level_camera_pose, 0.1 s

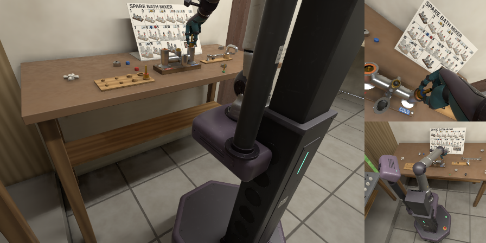R 55 188 1029, 0 100 0, -48 -1 88, 0, tips 4 36 124, 27 56 126, 7 45 69, -10 41 62, -21 41 56. Base. Camera 1151, 3 53 85, 100 -5 0
R514547507500600500452499588000t500500500i500500500m500500500r500500500l500500500 B500500500

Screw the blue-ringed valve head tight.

Rt510507500i495489497m500500499r500500499
